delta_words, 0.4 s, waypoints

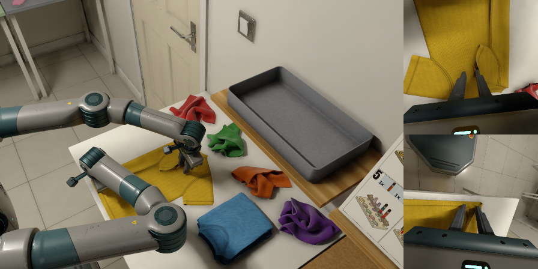R -382 1083 773, -21 92 33, -50 -39 77, 31. L -67 1085 855, -16 96 23, -52 -28 81, 28. Base. Camera 1115, 0 73 69, 100 0 0

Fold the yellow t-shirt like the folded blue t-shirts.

R right 17 up 25 near 26 tipnear 9 tipright 6 open 1 L right 4 up 24 near 8 tipnear 7 tipright 5 open 4
